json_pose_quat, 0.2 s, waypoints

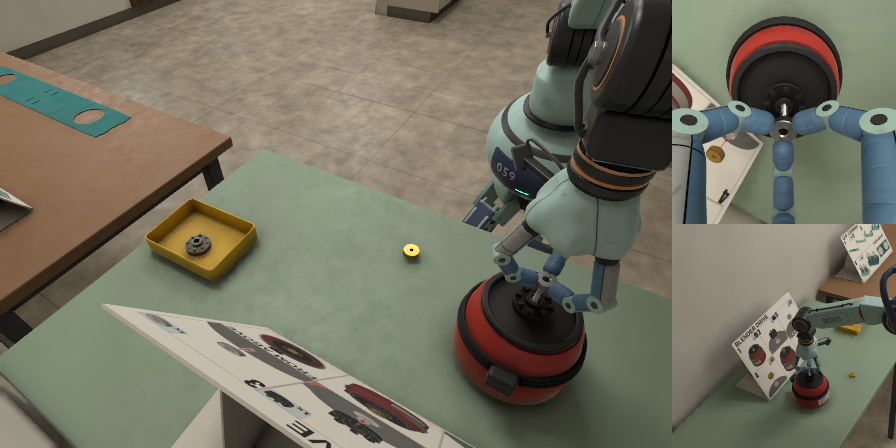R 472 303 163, 0 0 -100, -73 69 0, 18, tips 0 -17 132, 15 8 132, -15 7 132. Camera 804 402 537, -37 -60 -71, -83 56 -4
{"arm": {"position": [0.472, 0.303, 0.163], "rotation": [0.001, -0.396, 0.918, 0.000], "gripper": 0.018, "thumb": [0.000, -0.017, 0.132], "index": [0.015, 0.008, 0.132], "middle": [-0.015, 0.007, 0.132]}}

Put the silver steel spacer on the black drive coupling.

{"arm": {"position": [0.471, 0.302, 0.160], "gripper": 0.002, "thumb": [0.000, -0.015, 0.131], "index": [0.012, 0.006, 0.130], "middle": [-0.011, 0.006, 0.130]}}
